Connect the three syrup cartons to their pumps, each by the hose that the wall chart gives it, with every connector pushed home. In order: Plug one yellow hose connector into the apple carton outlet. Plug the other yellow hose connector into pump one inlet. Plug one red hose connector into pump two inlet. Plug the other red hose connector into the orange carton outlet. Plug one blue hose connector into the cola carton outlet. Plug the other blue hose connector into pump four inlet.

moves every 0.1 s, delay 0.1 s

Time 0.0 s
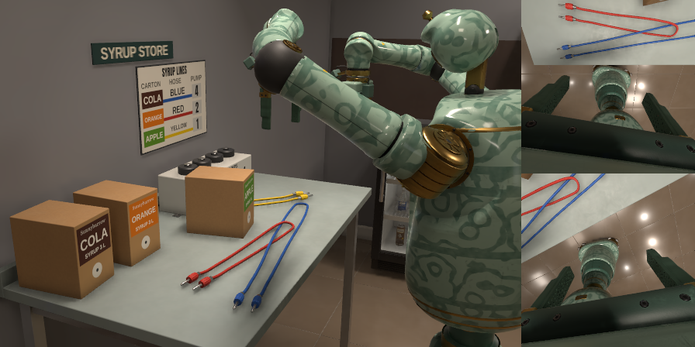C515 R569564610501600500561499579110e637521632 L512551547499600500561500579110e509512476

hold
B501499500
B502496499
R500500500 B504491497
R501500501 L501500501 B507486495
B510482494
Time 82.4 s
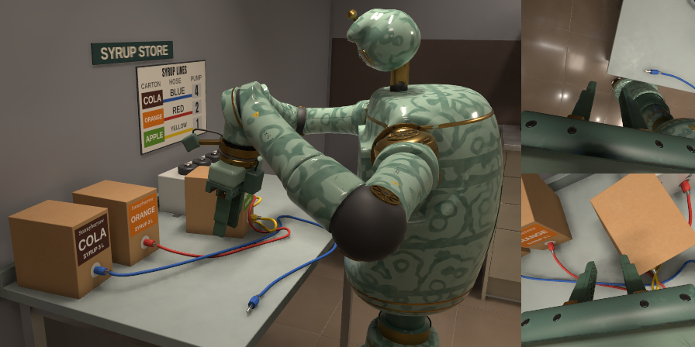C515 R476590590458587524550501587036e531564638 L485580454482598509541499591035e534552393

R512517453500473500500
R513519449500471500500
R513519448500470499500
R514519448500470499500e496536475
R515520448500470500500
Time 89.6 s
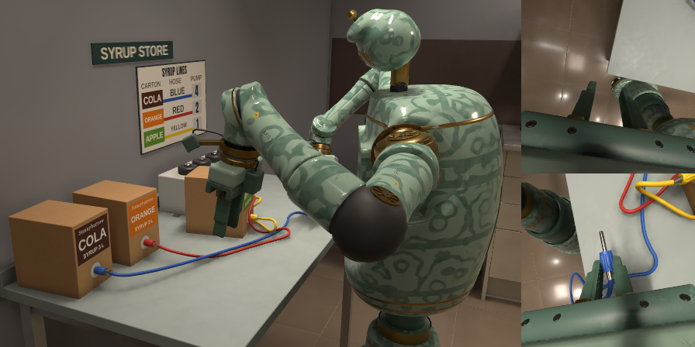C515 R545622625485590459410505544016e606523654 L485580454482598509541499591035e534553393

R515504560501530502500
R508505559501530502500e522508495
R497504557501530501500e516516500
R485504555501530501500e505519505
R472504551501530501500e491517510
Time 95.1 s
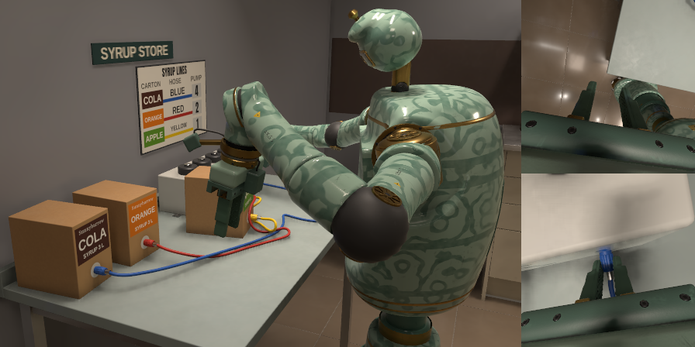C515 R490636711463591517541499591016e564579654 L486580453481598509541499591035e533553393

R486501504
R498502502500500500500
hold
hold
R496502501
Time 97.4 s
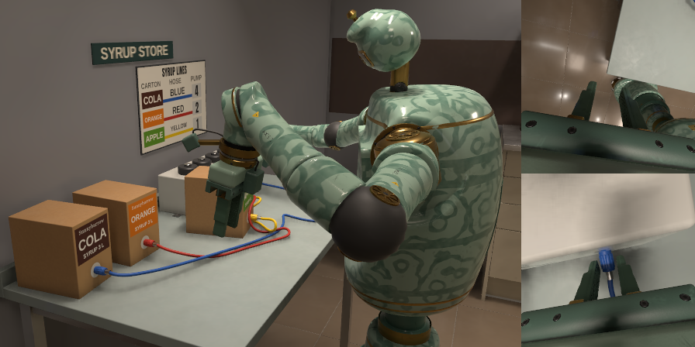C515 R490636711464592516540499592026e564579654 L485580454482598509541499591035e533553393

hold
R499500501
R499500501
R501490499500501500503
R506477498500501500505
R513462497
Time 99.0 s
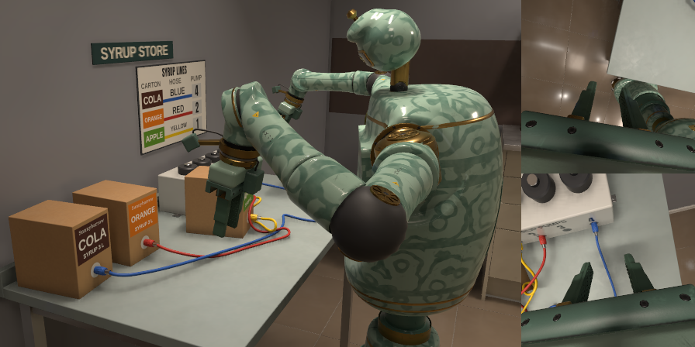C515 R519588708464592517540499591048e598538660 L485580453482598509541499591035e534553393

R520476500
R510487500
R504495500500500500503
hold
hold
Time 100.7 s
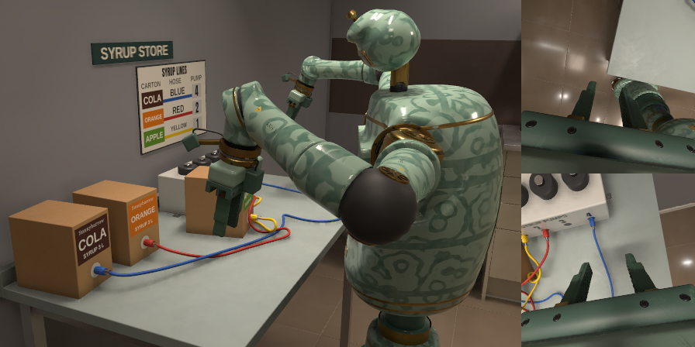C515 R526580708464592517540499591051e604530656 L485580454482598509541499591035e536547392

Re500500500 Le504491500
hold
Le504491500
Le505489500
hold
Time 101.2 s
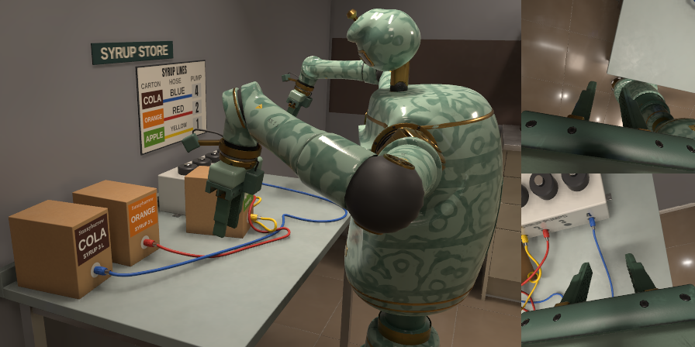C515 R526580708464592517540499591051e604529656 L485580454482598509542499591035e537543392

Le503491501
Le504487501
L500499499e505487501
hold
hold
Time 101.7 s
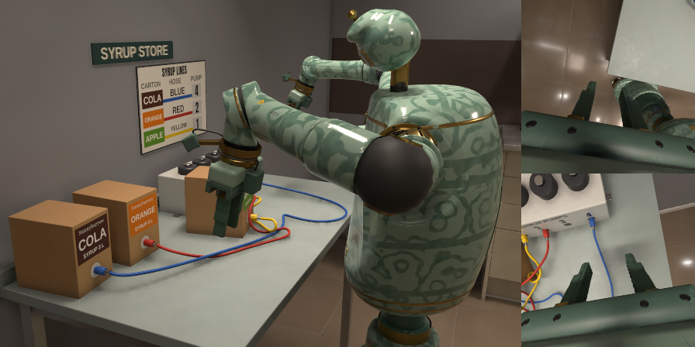C515 R526580708464592517540499591051e604530656 L485580454482598509542499591035e539537392

hold
hold
hold
hold
hold
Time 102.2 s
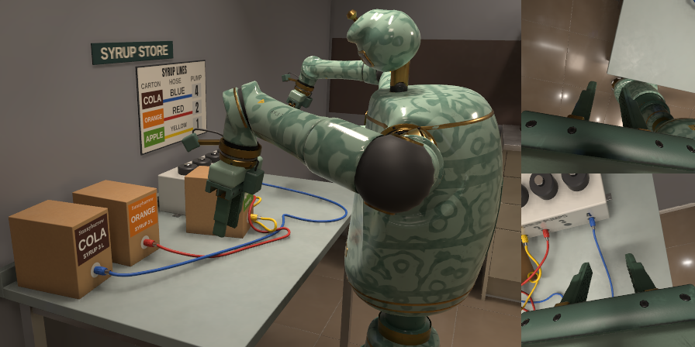C515 R526580708464592517540499591051e604530656 L485580454482598509542499591035e540536392

hold
hold
hold
hold
hold
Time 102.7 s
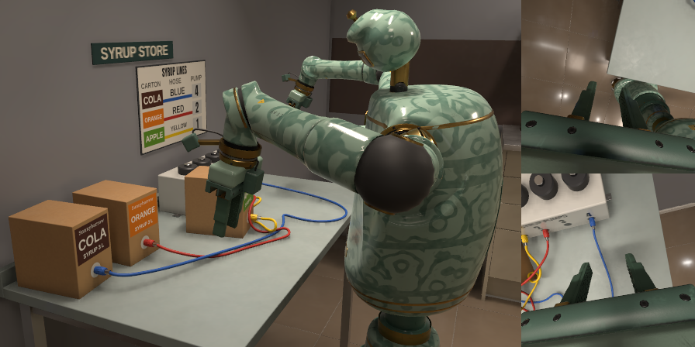C515 R526580708464592517540499591051e604530656 L485580454482598509542499591035e540536392

done
